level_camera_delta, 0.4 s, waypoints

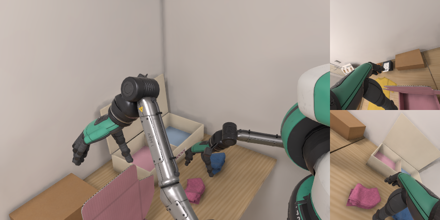R 106 807 941, -2 100 0, -76 -2 64, 95, tips 15 -9 124, 21 100 126, 4 102 125, -13 103 122, -28 102 104. L -159 483 612, 0 100 0, 99 0 -15, 96, tips 15 12 123, 21 -106 124, 4 -106 125, -13 -107 122, -28 -104 102. Base. Camera 913, -1 50 86, 100 3 0

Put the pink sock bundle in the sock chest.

R482530476500463498499t500500500i500502499l500500500 L500500499500500500500
